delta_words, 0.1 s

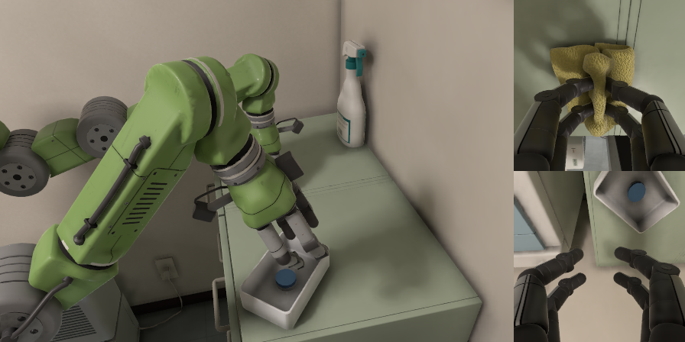R 19 393 367, 42 91 5, -12 0 99, 37, tips 18 -26 147, 18 26 147, -18 26 146, -18 -26 147. L -36 555 720, 1 100 -4, 16 -4 -99, 3, tips 19 9 146, 18 -10 145, -18 -8 145, -18 10 146. Camera 556, -7 59 80, 99 11 0

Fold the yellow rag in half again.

R right 0t500500500i500501500m500500500r500500500 L down 7 near 3 tipaway 2 close 3t500473483i500538475m500537474r500461473
